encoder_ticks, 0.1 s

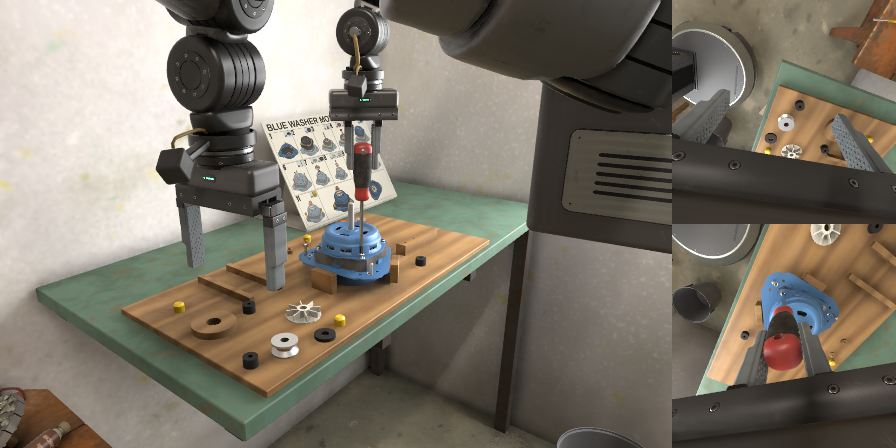R joints 128 7 -128 114 -48 22 -114, 465 -97 254, 1 -1 -100, 80 59 0, 31. L joints 112 41 -114 130 -72 7 86, 420 271 205, 0 0 -100, 100 1 0, 110. Torso joints 767. Base. Camera 39 647 430, 51 -80 -32, -84 -54 -1
3500,2130,593,3341,1506,2299,746,31,3326,2518,747,3522,1225,2128,3028,110,767,0,0,2048

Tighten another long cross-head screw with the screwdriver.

3482,2140,612,3337,1482,2294,779,0,3327,2518,748,3520,1225,2130,3027,110,766,0,0,2048
